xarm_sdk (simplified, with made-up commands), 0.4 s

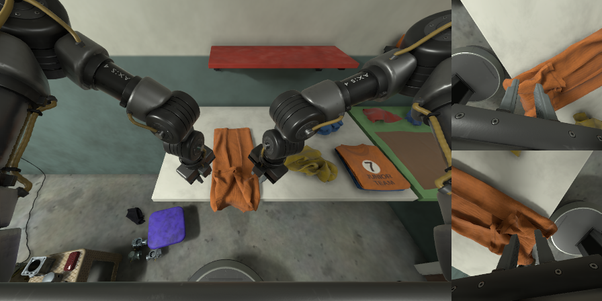R 433 -114 913, 18 10 -98, -75 -63 -20, 28. L 431 76 915, 18 -10 -98, 75 -63 21, 28. Base. Head 0 49. Camera 128 0 1392, 66 0 -75, 0 -100 0
right.set_servo_cartesian([432.6, -114.4, 912.6, -168.5, -2.1, -50.7])
right.set_gripper_position(216)
left.set_servo_cartesian([431.2, 75.7, 914.7, 168.1, -2.3, 50.6])
left.set_gripper_position(214)
base.move(0.0, 0.0, 0.0)
head.move(-0.1, 48.7)

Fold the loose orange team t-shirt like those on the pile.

right.set_servo_cartesian([463.0, -115.0, 915.3, -168.5, -4.9, -39.7])
left.set_servo_cartesian([461.8, 79.7, 916.8, 168.2, -4.9, 41.0])
base.move(-0.2, 0.0, 0.0)
